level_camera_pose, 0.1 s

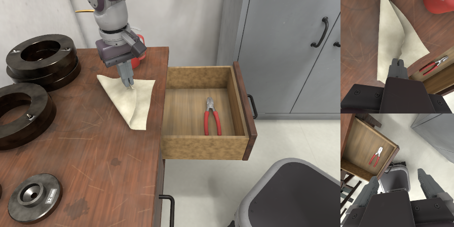R 212 215 644, 0 100 0, 74 0 67, 94. L -138 383 479, 0 100 0, 85 0 52, 3. Camera 1046, -4 74 67, 100 6 0
R553554411500600500574500567094 L466596370500600500585500552003

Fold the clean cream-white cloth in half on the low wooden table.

L472597372500600500593500538006
